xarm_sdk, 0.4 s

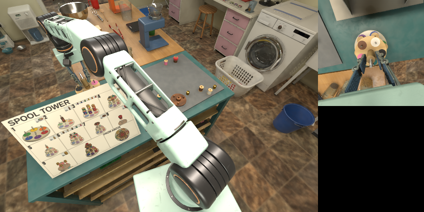R 638 322 155, 0 0 -100, -30 95 0, 35. Base. Head -18 54. Camera -10 113 695, 56 -18 -81, -30 -95 0
arm.set_servo_cartesian([637.7, 322.3, 155.2, 179.8, -0.2, -162.7])
arm.set_gripper_position(214)
base.move(0.0, 0.0, 0.0)
head.move(-17.6, 54.4)

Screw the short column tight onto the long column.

arm.set_servo_cartesian([636.4, 321.9, 154.3, 179.8, -0.2, -150.6])
base.move(-0.1, 0.1, 0.0)
